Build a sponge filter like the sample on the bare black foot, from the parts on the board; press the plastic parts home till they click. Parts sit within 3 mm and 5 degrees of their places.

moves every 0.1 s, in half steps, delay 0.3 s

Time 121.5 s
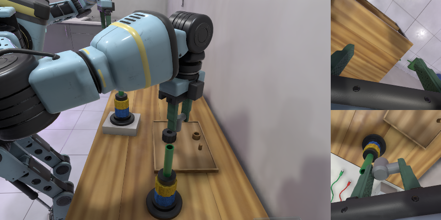C531 R513565349501600500564499577043e448531310 L430540513500600500455501589110e382520563

R498526493
R500524500
R500518503
R500512500
R500504500
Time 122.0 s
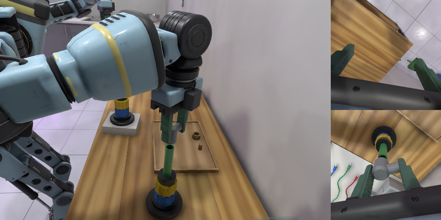C531 R511567341500600500564500577043e444531308 L430540513500600500455500589110e382520563

hold
hold
R500506503
R500512503
R500516500
R500516500
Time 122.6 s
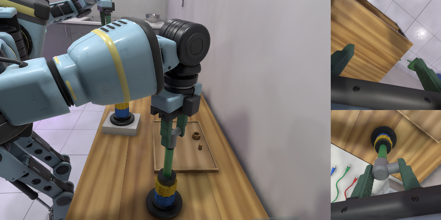C531 R511570342501600500564500577043e443532307 L430540513500600500455500589110e382520563

R500520500
R500524500
R501524499
R500520500
R501522501
